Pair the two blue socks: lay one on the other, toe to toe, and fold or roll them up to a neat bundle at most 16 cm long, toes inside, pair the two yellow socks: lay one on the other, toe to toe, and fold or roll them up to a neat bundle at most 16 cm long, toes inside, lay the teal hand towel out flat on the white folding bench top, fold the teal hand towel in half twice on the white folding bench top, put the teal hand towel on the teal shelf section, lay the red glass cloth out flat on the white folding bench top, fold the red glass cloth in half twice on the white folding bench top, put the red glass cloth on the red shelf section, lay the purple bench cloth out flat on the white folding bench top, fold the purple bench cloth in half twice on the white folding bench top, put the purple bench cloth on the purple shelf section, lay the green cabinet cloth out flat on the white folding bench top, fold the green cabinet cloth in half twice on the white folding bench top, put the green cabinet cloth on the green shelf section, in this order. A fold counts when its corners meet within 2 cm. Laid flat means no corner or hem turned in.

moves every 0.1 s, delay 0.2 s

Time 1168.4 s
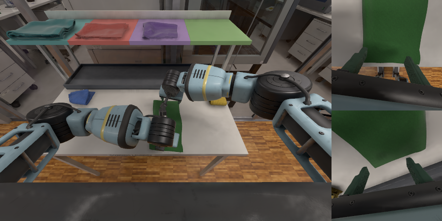C552 R509624364502592540403491525082e570552302 L496624306499595530596509475081e420572296 E500552

R515496484499517508496 L489495509501518506496e489486501
R513498484499517507500 L490497508501517506500e490487501
R510497486499516507496 L492498509501516505496
R506499488499515507500 L493499510501516504500
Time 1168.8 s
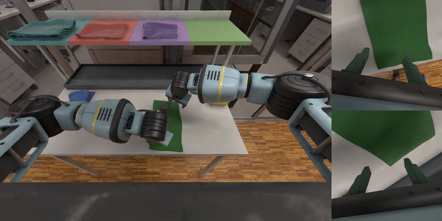C552 R516622357501592538415481549073e581551301 L492622309499595532585518450073e415566297 E500552

R503501489499513507496 L495500509501515504496
R500501488499513508500 L496500511501514503500
R499501488499513508497 L497501512501515503497
R499501489499513509500 L497502514502516503500
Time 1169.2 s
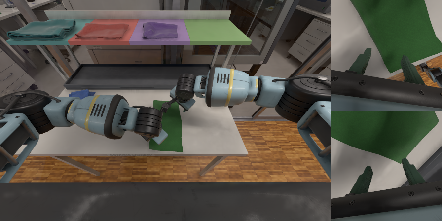C552 R519621352500593537430473567065e587553299 L489621313500594533569524432065e412562297 E500552

R499502488499513509496 L498502515503516502496
R498503488499513510500 L498502516504516502500
R498503488499514510497 L498502517504517502496
R498503488499513511500 L498503518503517502500e493492499
